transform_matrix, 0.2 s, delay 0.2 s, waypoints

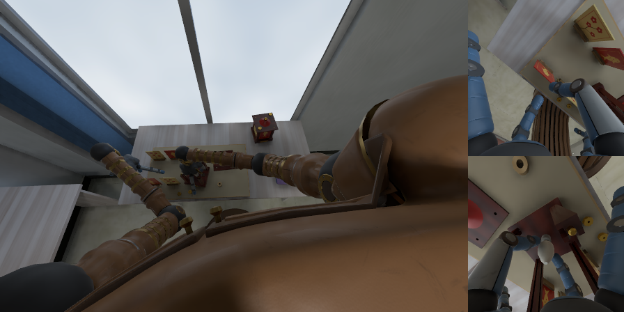R 529 98 841, 0 0 -100, 25 97 0, 39, tips 0 -29 179, 146 0 158, 0 29 179, -145 0 158. L 577 397 970, 0 0 -100, 95 -31 0, 24, tips 0 22 179, 145 0 158, 0 -21 179, -145 0 158. Camera 95 -20 1846, 41 -15 -90, -35 -94 0
right matrix: -0.967 0.253 0.005 0.529 0.253 0.967 -0.001 0.098 -0.005 0.000 -1.000 0.841; gripper: 0.039; thumb: 0.000 -0.029 0.179; index: 0.146 0.000 0.158; middle: 0.000 0.029 0.179; ring: -0.145 0.000 0.158
left matrix: 0.308 0.951 0.000 0.577 0.951 -0.308 0.001 0.397 0.001 0.000 -1.000 0.970; gripper: 0.024; thumb: 0.000 0.022 0.179; index: 0.145 0.000 0.158; middle: 0.000 -0.021 0.179; ring: -0.145 0.000 0.158

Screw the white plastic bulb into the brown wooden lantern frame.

right matrix: -0.977 0.215 0.003 0.528 0.215 0.977 -0.002 0.098 -0.003 -0.001 -1.000 0.841; gripper: 0.036; thumb: 0.000 -0.027 0.179; middle: 0.000 0.026 0.179
left gripper: 0.023; thumb: 0.000 0.022 0.178; index: 0.146 0.000 0.158; ring: -0.146 0.000 0.158
